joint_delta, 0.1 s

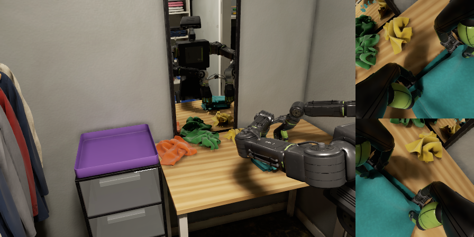R joints 81 24 -94 62 79 -60 28, 611 -134 848, -29 -2 -96, 93 23 -28, 5, tips 14 40 122, 21 60 125, 4 60 125, -13 55 122, -28 56 109. L joints 75 8 -81 59 59 -72 53, 594 4 849, -28 -5 -96, -96 2 28, 0, tips 22 -45 121, 24 -62 127, 4 -55 124, -13 -52 122, -27 -54 109. Torso joints 407. Base. Camera -413 740 1580, 88 -27 -40, -32 -95 -6

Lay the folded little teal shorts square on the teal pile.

R494481502464507499481495t502511496i499490497m500497498r500499500l500500500 L496490502466507508476500t497475487i496524490m501506497r500499500l500501500 B500500500
